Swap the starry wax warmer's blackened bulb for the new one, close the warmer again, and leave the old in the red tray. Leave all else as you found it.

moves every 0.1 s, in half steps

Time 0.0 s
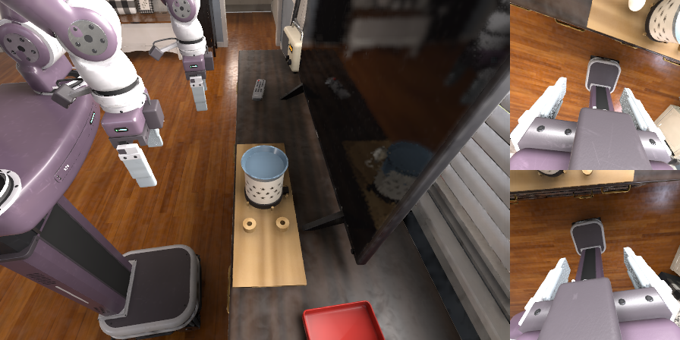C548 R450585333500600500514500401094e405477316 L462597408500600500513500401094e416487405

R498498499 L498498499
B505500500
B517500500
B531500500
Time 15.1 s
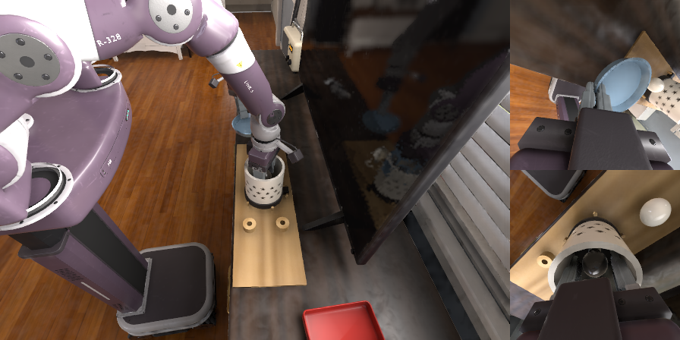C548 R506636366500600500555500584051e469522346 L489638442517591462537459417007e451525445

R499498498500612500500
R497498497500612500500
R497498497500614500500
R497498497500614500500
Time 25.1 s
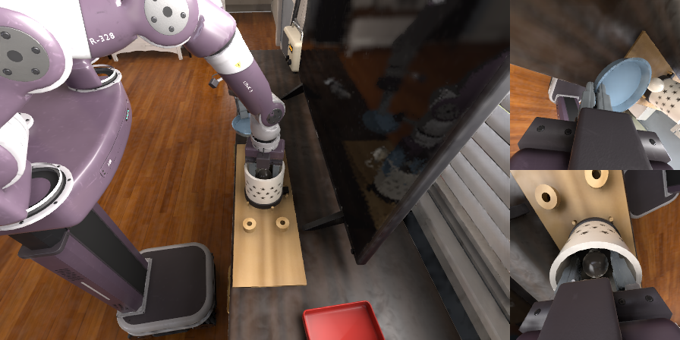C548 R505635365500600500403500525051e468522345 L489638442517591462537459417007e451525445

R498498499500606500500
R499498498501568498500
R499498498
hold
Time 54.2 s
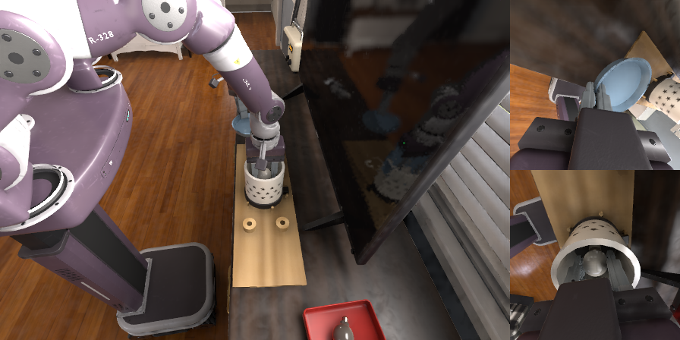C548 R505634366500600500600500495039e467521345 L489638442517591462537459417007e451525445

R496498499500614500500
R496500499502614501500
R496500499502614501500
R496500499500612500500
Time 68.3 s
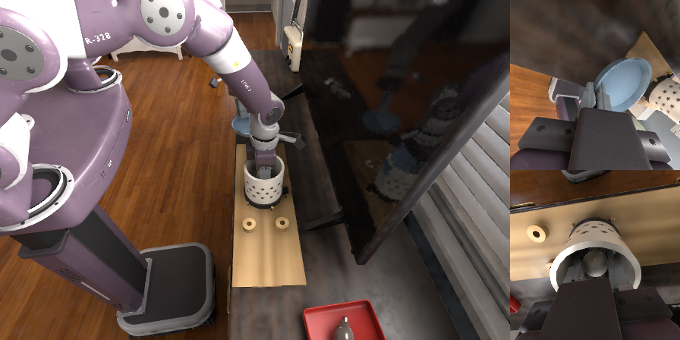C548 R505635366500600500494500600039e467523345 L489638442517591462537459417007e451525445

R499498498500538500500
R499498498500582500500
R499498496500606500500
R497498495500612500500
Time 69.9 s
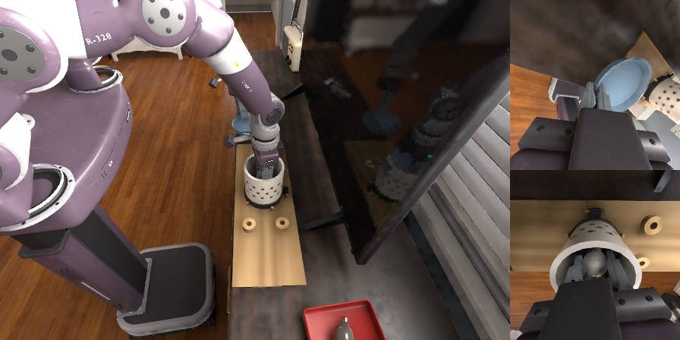C548 R505635366500600500510500401039e467523345 L489638442517591462537459417007e451525445

R495498497500614500500
R495498497500612500500
R495498497500612500500
R495498497500614500500
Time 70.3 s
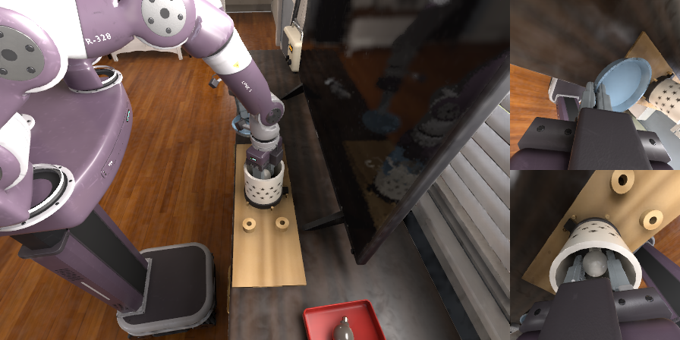C548 R505635365500600500433500426039e467523345 L489638442517591462537459417007e451525445

R495498497502614501500
R497498497502612501500
R497498497500612500500
R495498497500614500500
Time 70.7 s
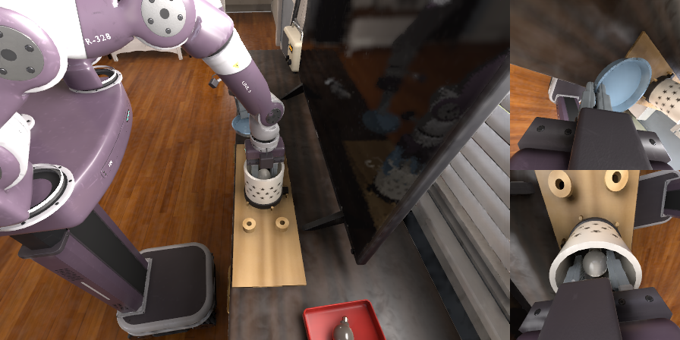C548 R505635365500600500400500500039e467523345 L489638442517591462537458417007e451525445

R496498499500614500500
R496500499502610501500
R496500499502576501500
R497500497500532500500
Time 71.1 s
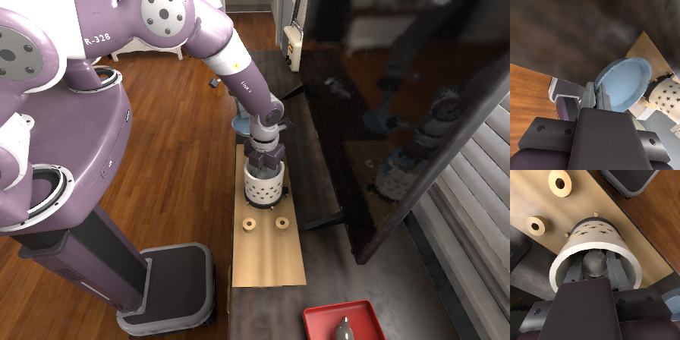C548 R505635365500600500420500561039e467523345 L489638442517591462537459417007e451525445

hold
hold
R497500497500498500512
hold
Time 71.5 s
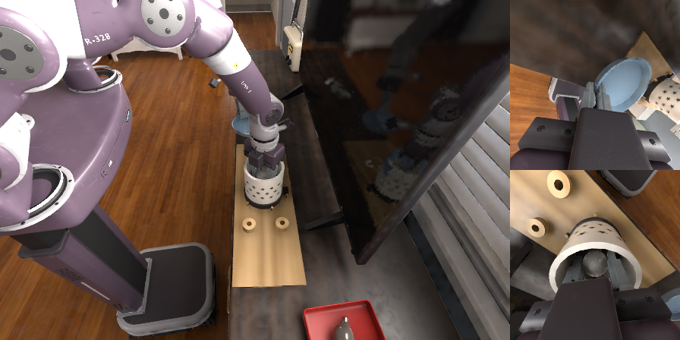C548 R505635365500600500421500561051e467523345 L489638442517591462537459417007e451525445

hold
hold
R498496499500498500500
R498498499500464500500
R499498498500418500500
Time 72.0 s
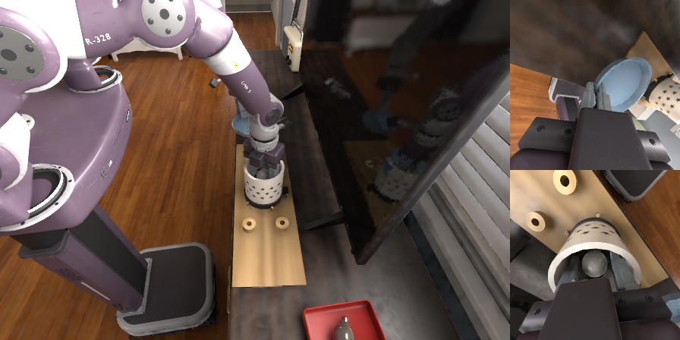C548 R505636366500600500411500545051e467523345 L489638442517591462537459417007e451525445

R499498496500392500500
R499496496502388501500
R499498498502388501500
R499498498500386500500
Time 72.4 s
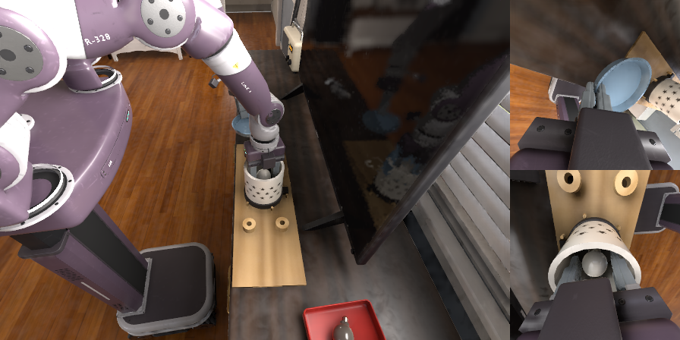C548 R505635365500600500407500465051e467523345 L489638442517591462537459417007e451525445

R497498497500386500500
R497498497500388500500
R497498497500388500500
R499498498500386500500
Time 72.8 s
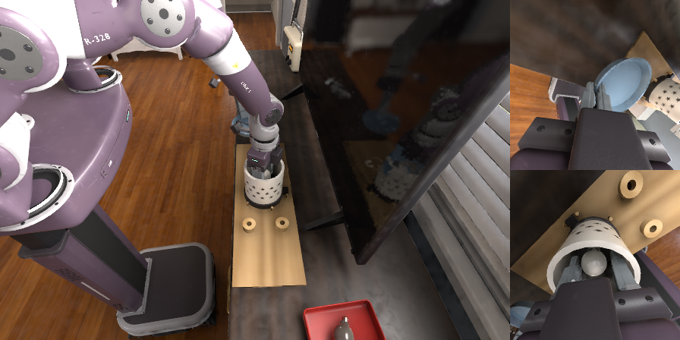C548 R505635365500600500464500407051e467523345 L489638442517591462537458417007e451525445

R499498498500386500500
R499500498500388500500
R499500498500388500500
R499498498500388500500
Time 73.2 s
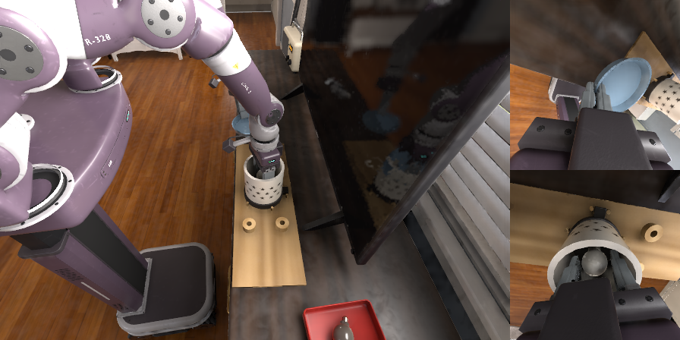C548 R505636365500600500545500411051e467523345 L489638442517591462537459417007e451525445

R497498497500388500500
R496498499500386500500
R498498499500386500500
R499498498500388500500
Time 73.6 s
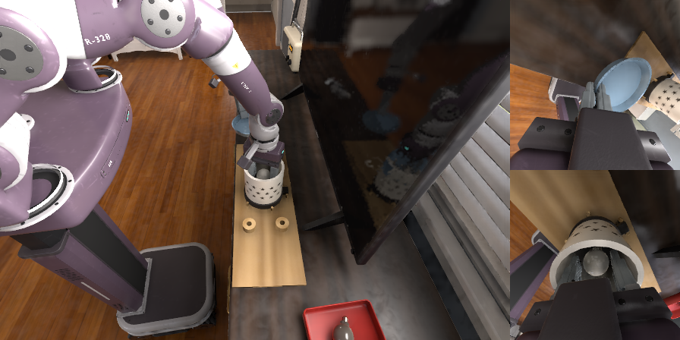C548 R505635365500600500596500473051e467523345 L489638442517591462537459417007e451525445

R499498498500388500500
R499498498500386500500
R498496499500386500500
R498496499500388500500
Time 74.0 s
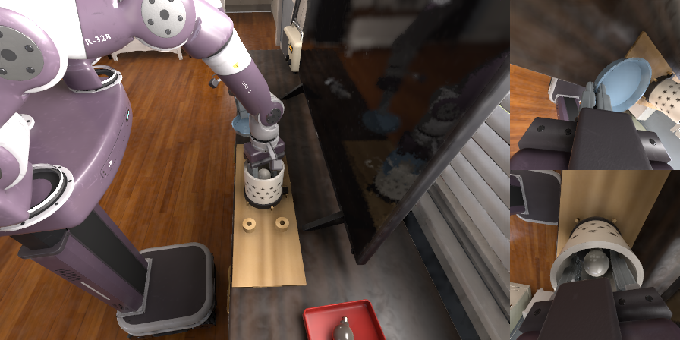C548 R505635366500600500584501554051e467523345 L489638442517591462537459417007e451525445

R497498497502388499500
R497498497502388499500
R497498497500386500500
R499500498500390500500
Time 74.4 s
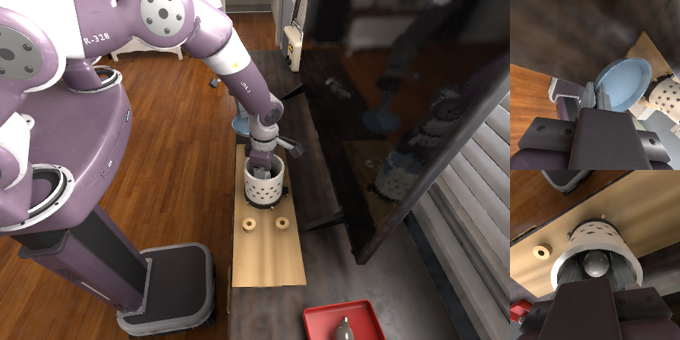C548 R505635366500600500517500599051e467523345 L489638442517591462537459417007e451525445

R499500498500424500500
hold
R499498498501494498500
R497498497501500498497
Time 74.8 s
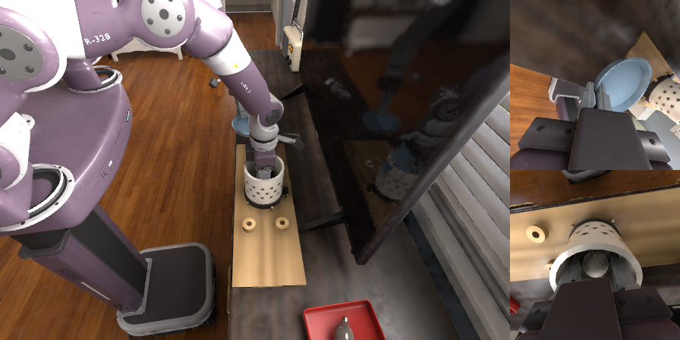C548 R505635366500600500493500600050e467523345 L489638442517591462537459417007e451525445

hold
R499498498500500500497
hold
R499498498500500500497
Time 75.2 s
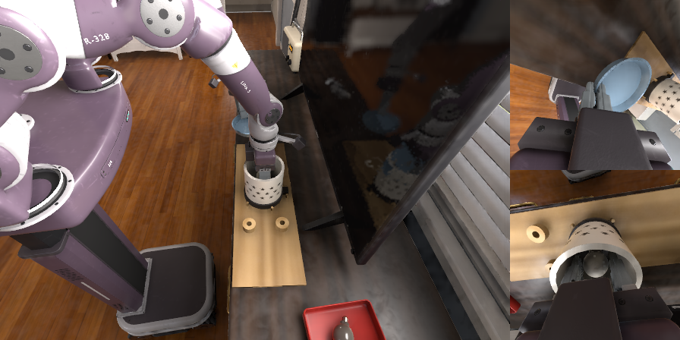C548 R505635366500600500493500600042e467523345 L489638442517591462537459417007e451525445

hold
R497498497500502500497
hold
R497498497500500500497
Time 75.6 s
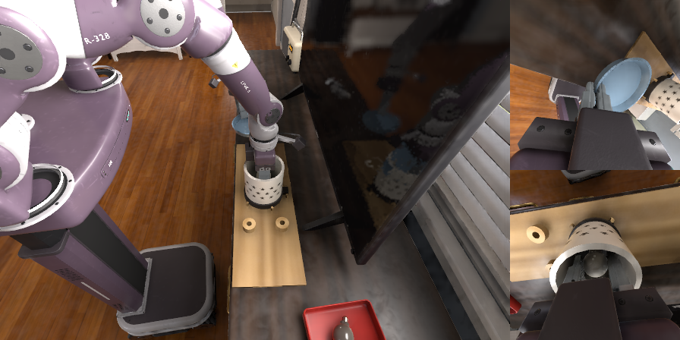C548 R505635366500600500494500600040e467523345 L489638442517591462537458417007e451525445

hold
R497498497500502500497
R499500498500534500500
R499500498502574501500
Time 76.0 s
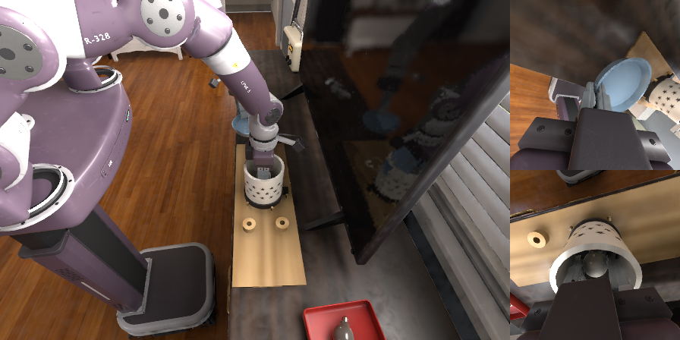C548 R505635366500600500510500599039e467523345 L489638442517591462537458417007e451525445

R499500498502598501500
R499500498500604500500
R499500498500604500500
R499500498500602500500
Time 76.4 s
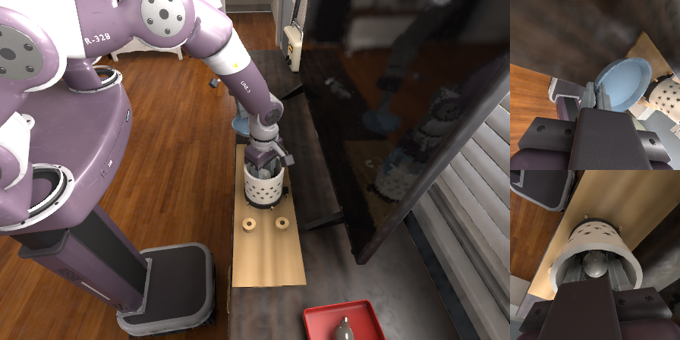C548 R505635366500600500576500565039e467523345 L489638442517591462537458417007e451525445

R499500498500602500500
R499500498500602500500
R497500497502604501500
R497500497502604501500
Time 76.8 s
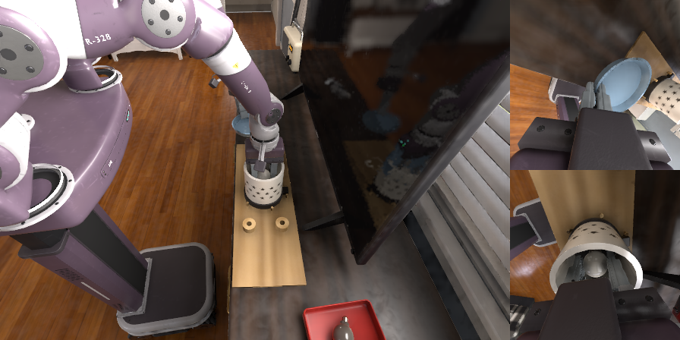C548 R505636366500600500600500495039e467523345 L489638442517591462537459417007e451525445

R497500497500602500500
R495500495499602502500
R495500497499602502500
R495500497500604500500
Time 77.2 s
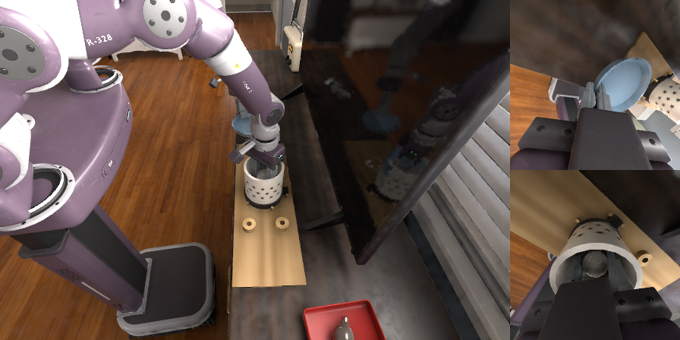C548 R505636366500600500569500428039e467523345 L489638442517591462537459417007e451525445

R495500497500604500500
R495500497502602501500
R495498497501602502500
R494498498501602502500
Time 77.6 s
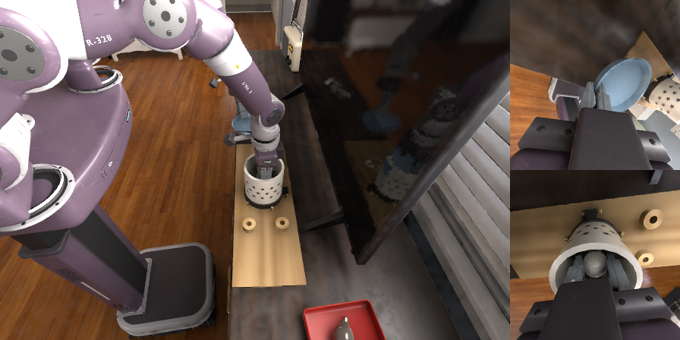C548 R506636366500600500500500400039e467523345 L489638442517591462537459417007e451525445

R494498498500592500500
R492498498500578500500
R494498498502568501500
R494498500502566501500
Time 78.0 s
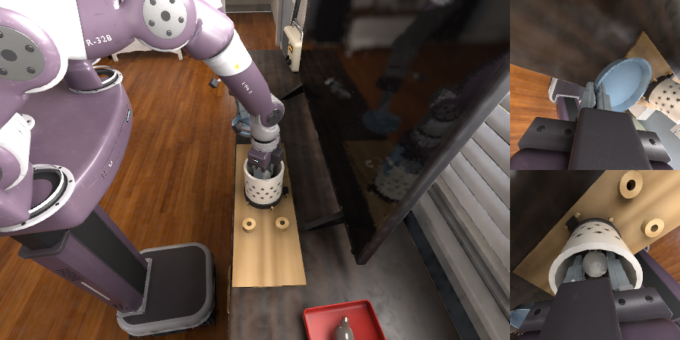C548 R505636365500600500446500416039e467523345 L489638442517591462537459417007e451525445

R496498499502560501500
R496498499500550500500
R498498499500546500500
R498498499500544500500
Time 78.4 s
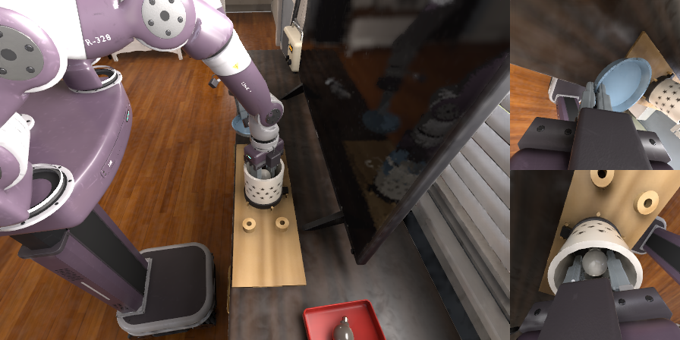C548 R505636366500600500419500441040e467524345 L489638442517591462537458417007e451525445

R499498498502544501500
R499498498502544501500
R497498495500532500500
hold
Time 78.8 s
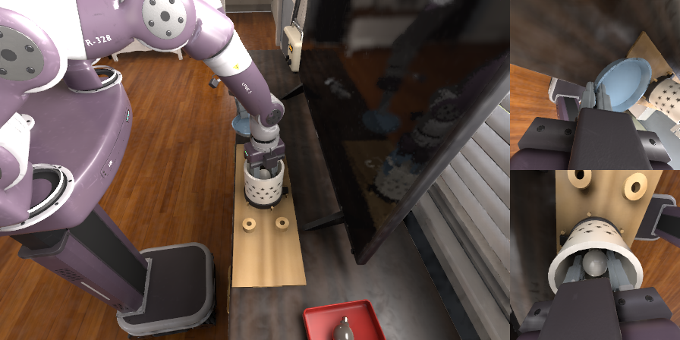C548 R505636366500600500407500462040e467524345 L489638442517591462537459417007e451525445

R497498497
hold
R497498497500502500512
hold
hold
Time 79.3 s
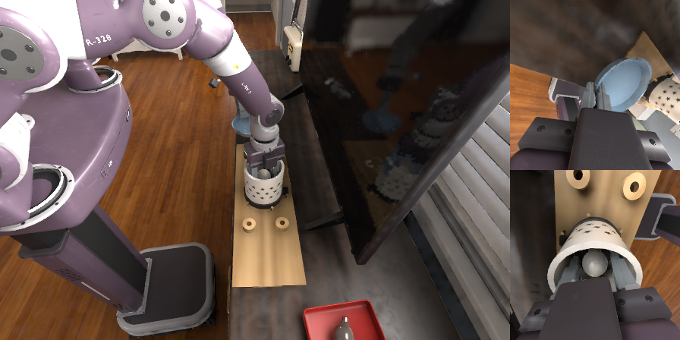C548 R505636366500600500407500463051e467523345 L489638442517591462537459417007e451525445

hold
R501496498
R499482498
R499460498
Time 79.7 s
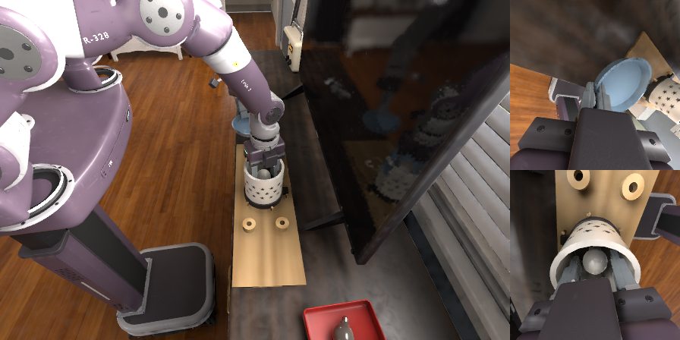C548 R505633366500600500407500463051e466523345 L489638442517591462537459417007e451525445

R496430499 L499488487
R495406497 L503478472
R494412482500490500500 L507462450
R494438459500480500500 L509446432
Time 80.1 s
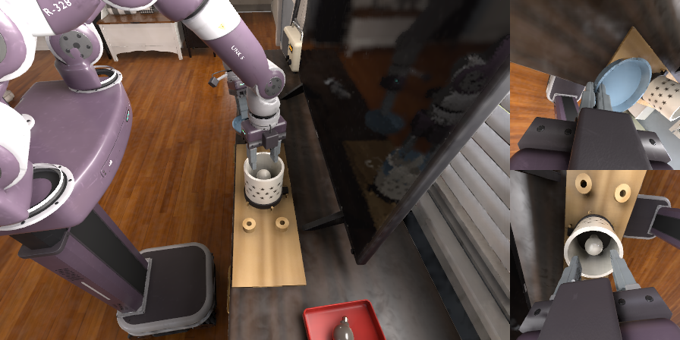C548 R504617364501600500409501459051e461511341 L490633435517591462537459417007e451521441

R493464438499470502500 L513436421
R490480427499464502500 L512434416
R489486423499460502500 L510436416
R490482421500460500500 L509440418
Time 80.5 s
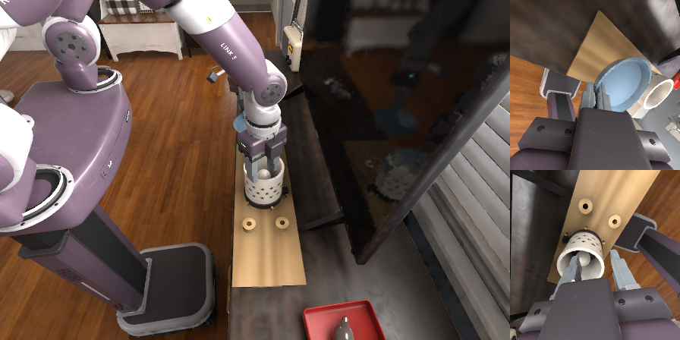C548 R503613351500600501420501439051e459504333 L493622420517591463537459417007e449510429

R488482420498460499500 L511452412
R484484419498460499500 L513470404
R486488420498460499500 L514484398
R490488421498460501500 L517490397
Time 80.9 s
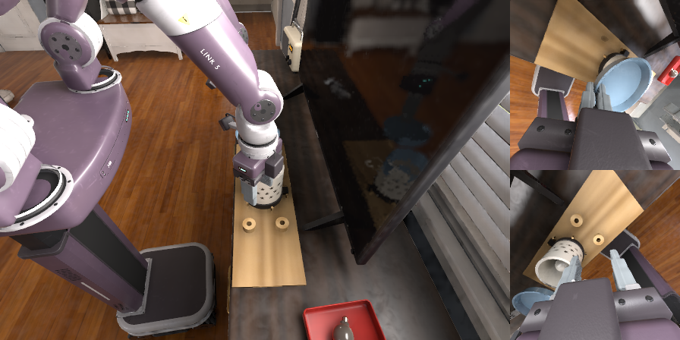C548 R501609332501600501444501417051e456499323 L496615398517591463537459417007e449504416

R492488421498460501500 L517496397
R492490421498460499500 L515500403
R491490433498468499500 L512506423
R492490452498476501500 L507512448
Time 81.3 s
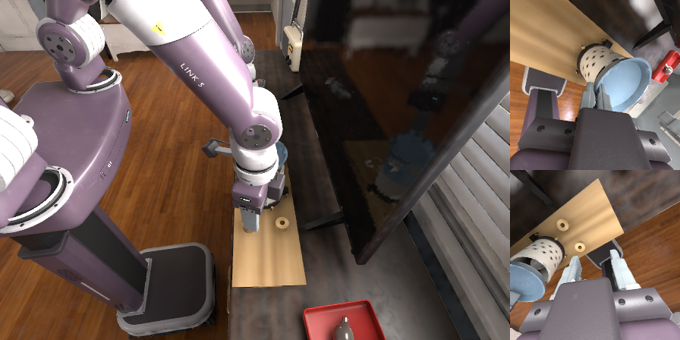C548 R500607317500600501467501405051e454497315 L499616379516591463537459417007e451505404

R494492476 L503518474
R496496493500496500500 L498520493
L496518501
L499512502
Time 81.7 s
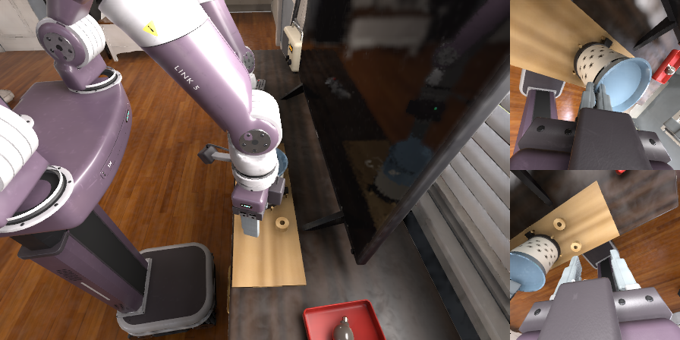C548 R499607315500600501471501404051e454496313 L500620377516591462537459417007e453509402

L499506502
hold
hold
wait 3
R498500501
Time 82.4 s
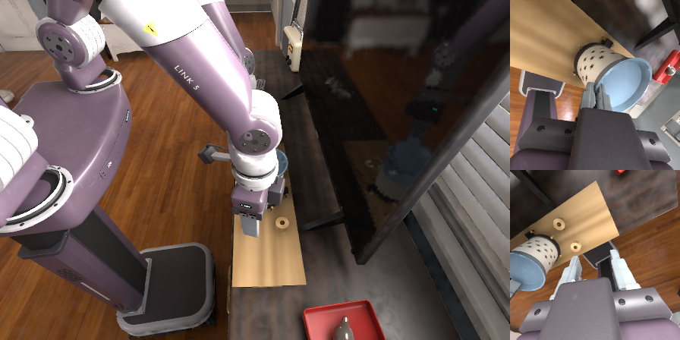C548 R499607315500600501471501404051e454496313 L500621377517591462537459417007e453510402

R497500503
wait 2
R498498501
hold
L498498499500500500519
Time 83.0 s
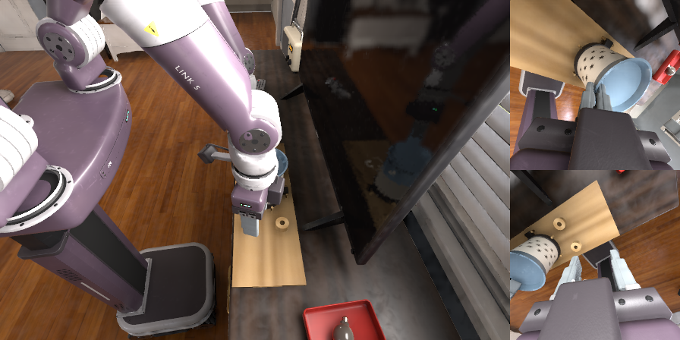C548 R499607315500600501471501404051e454496314 L500621377517591462537459417007e453510402

hold
hold
hold
L495492503500500500505
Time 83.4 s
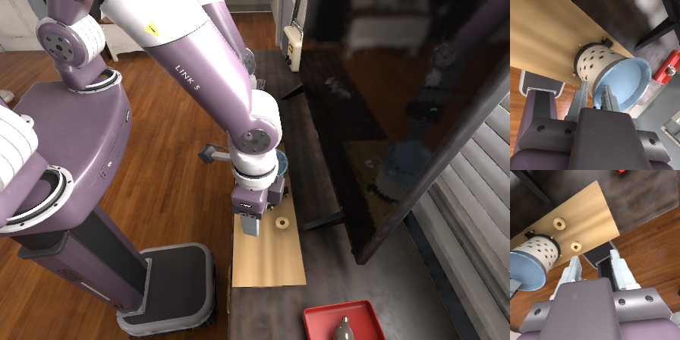C548 R499607315500600501471501404051e454496314 L500621377517591462537459417026e453510402

L493478511
L491462520500500500509
L488448532
L486440544500500500507
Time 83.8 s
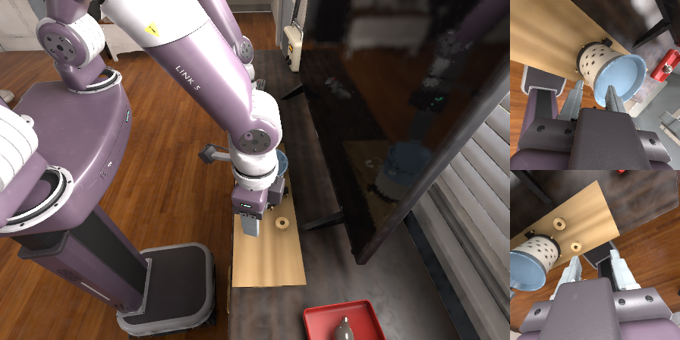C548 R499607315500600501471501404051e454496314 L499616380517591462537459417040e450504404

L489440559
L493448560500500500503
L494464546
L497478528
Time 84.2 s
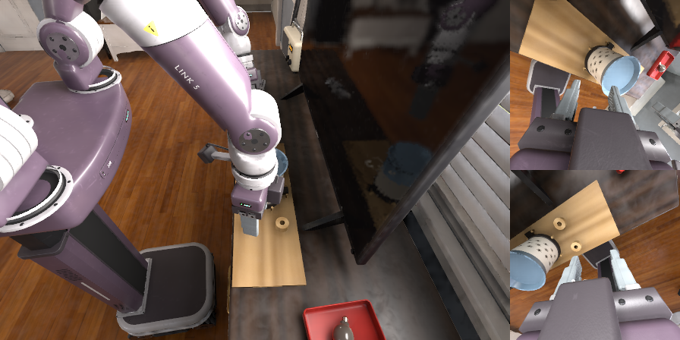C548 R499607315500600501471501404051e454496314 L497604392517591462537458417050e444497411

hold
R498498499
L498498499
hold
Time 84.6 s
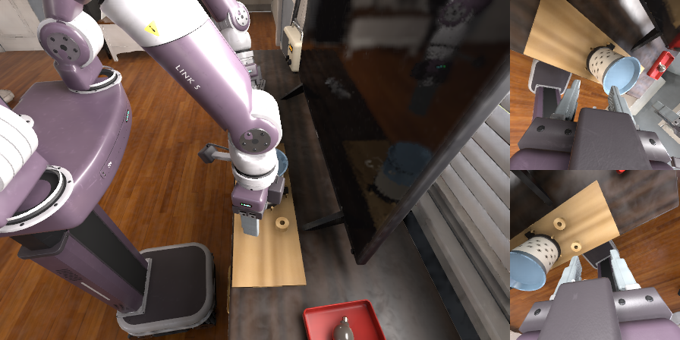C548 R499607315500600501471501404051e454496314 L497602394517591462537459417050e443496411

hold
hold
L497500503
hold
hold
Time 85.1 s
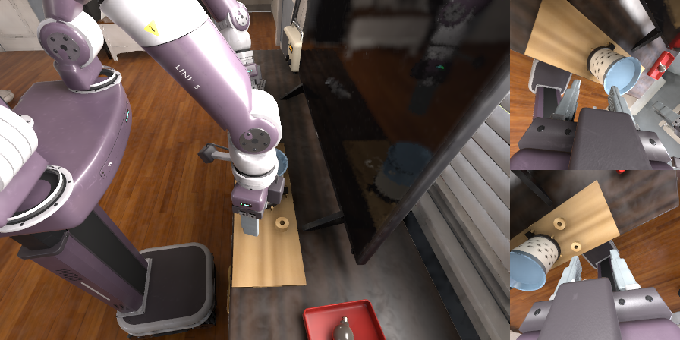C548 R499607315500600501471501404051e454496314 L497603394517591462537459417050e443496411

hold
hold
hold
hold
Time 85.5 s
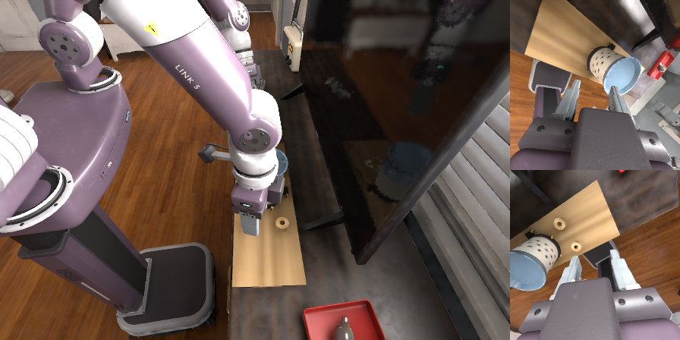C548 R499607315500600501471501404051e454496314 L497603394517591462537459417050e443496411

hold
hold
hold
hold
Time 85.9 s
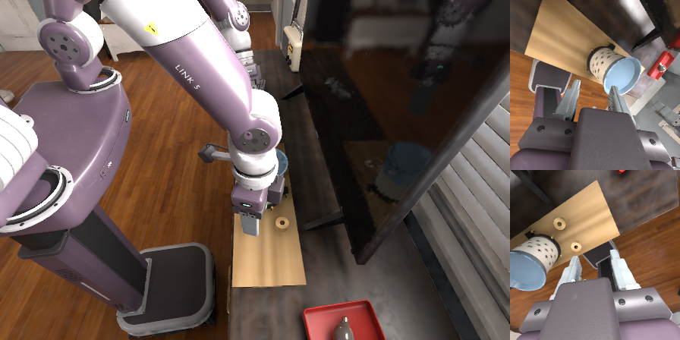C548 R499607315500600501471501404051e454496314 L497603394517591462537459417050e443496411

done
